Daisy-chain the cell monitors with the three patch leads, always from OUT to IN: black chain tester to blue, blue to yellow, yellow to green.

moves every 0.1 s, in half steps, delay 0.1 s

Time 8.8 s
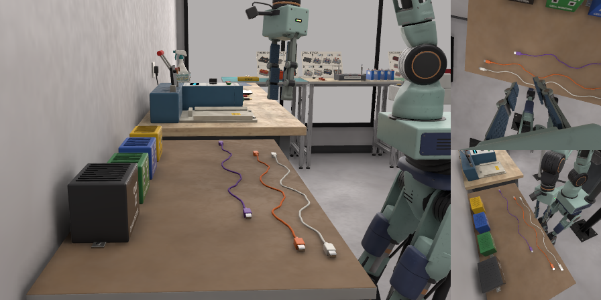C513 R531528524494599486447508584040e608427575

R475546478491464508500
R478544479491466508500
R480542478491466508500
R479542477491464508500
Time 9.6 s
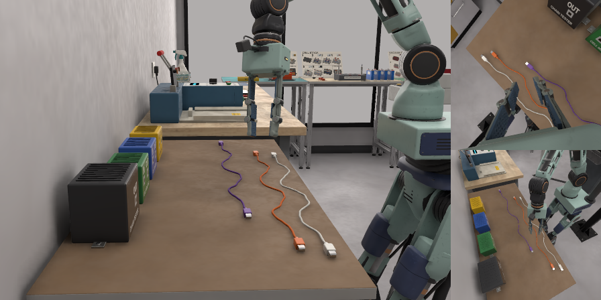C513 R521549513495595470409508540040e584438581

R477550477492466508500
R477556477491464508500
R480560478491464508500
R479560483492468508500
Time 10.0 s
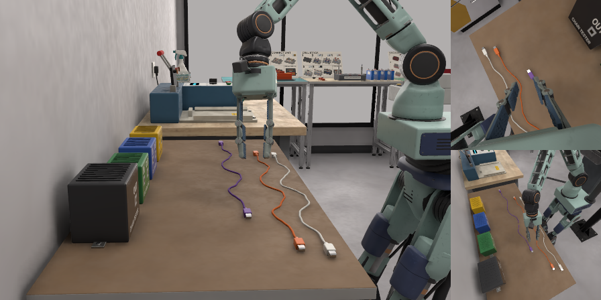C513 R516561508499593463401505513040e571449585

R482558484492470506500
R486550489493474505500
R492542492495480504500
R498528495497488503500
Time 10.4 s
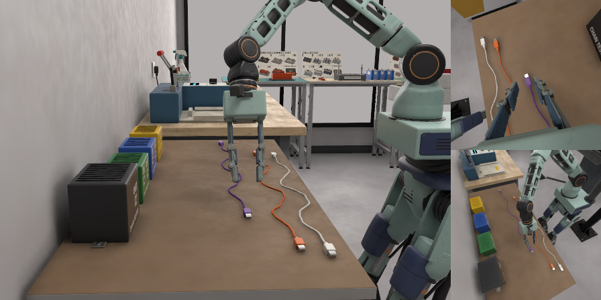C513 R513571505504591459400502494040e563459587

R499518498497494503500
R497506499499498503500
R499502498
R499502498500500500500
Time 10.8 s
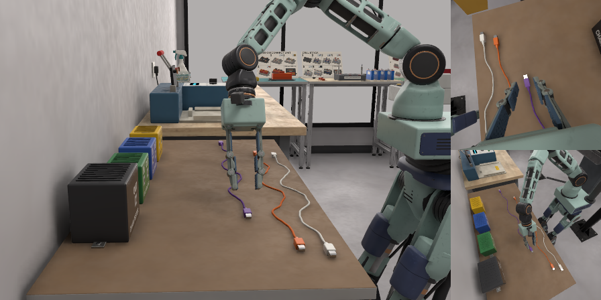C513 R512574505504591458401500490040e560463588

hold
hold
hold
R502516499500502500492
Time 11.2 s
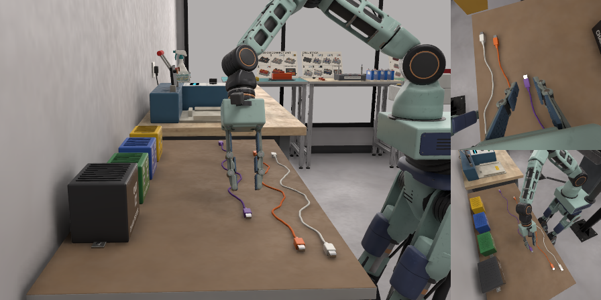C513 R512575505504591458401500490040e560463588

R503534501
R503546501500502500500
R501546502500502500500
R500540500
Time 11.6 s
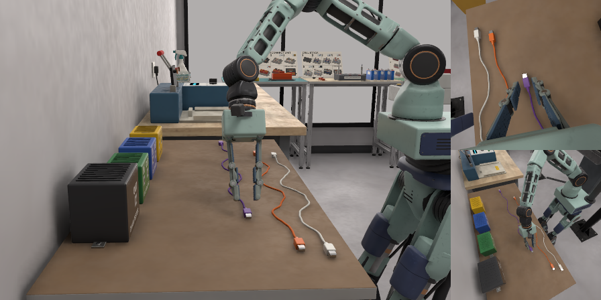C513 R513582505504591458400500491032e558466587

R500528500
R502518499
R500510500
R500504500
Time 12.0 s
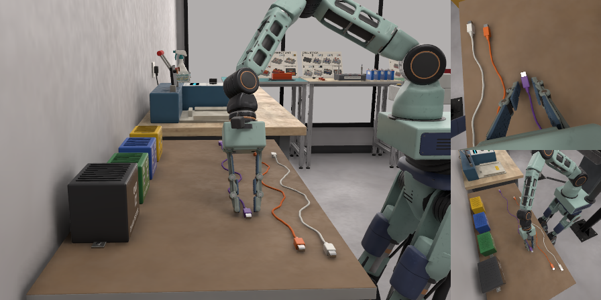C513 R513588505504591458400500491032e555470586

hold
R500502500500502500468
hold
hold
hold
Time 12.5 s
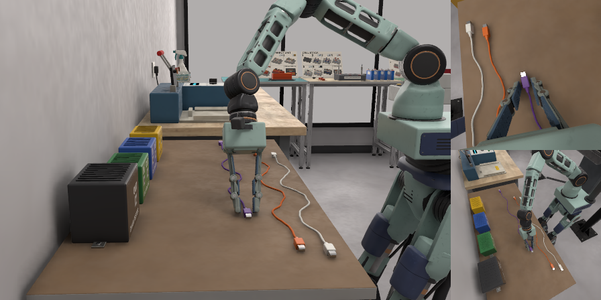C513 R513588505503590458400500492022e555469586

R500500500
hold
R500492500
R500476500
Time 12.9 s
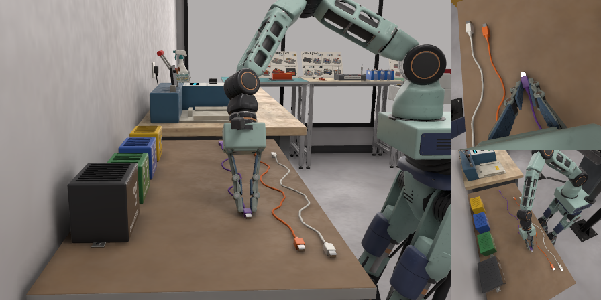C513 R513588505503590458400500492016e555469586

R500458500
R500446500
R500444500
R502454499e515480509
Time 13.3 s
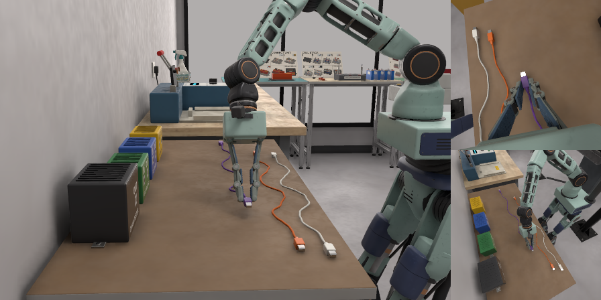C513 R513580505503591458400500493016e558465587

R501470497e508490508
hold
hold
R500500500
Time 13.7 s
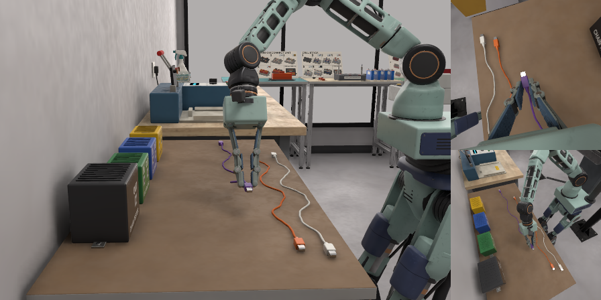C513 R513573505503591458400500492016e561461588

hold
R497498499500502500500
R492498497500508500500
R487500495500518500500
R479500492500526500500
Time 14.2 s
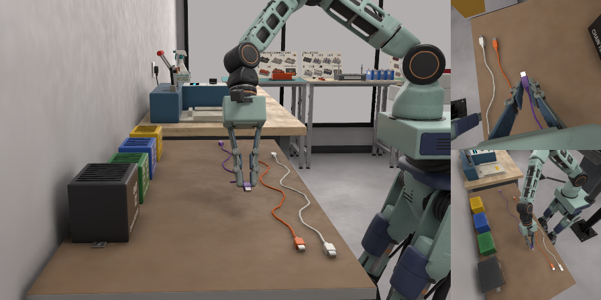C513 R512573504502590457400500497016e561461587

R472500491501532502500
R469498489501536502500
R469498489500536500500
R469498489500536500500
